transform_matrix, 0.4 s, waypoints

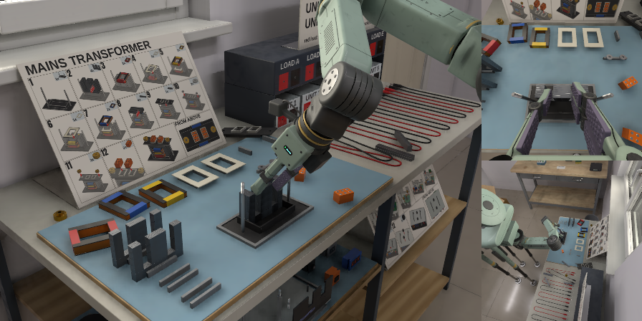R 564 232 93, 59 -8 -80, -13 -99 0, 36. Base. Camera 168 894 512, 51 -74 -44, -83 -56 0
matrix: 0.798 -0.132 0.588 0.564 -0.107 -0.991 -0.078 0.232 0.593 -0.001 -0.805 0.093; gripper: 0.036
base: 0.000 0.000 0.000

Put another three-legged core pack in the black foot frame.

matrix: 0.798 -0.132 0.588 0.564 -0.107 -0.991 -0.079 0.232 0.593 0.000 -0.805 0.103
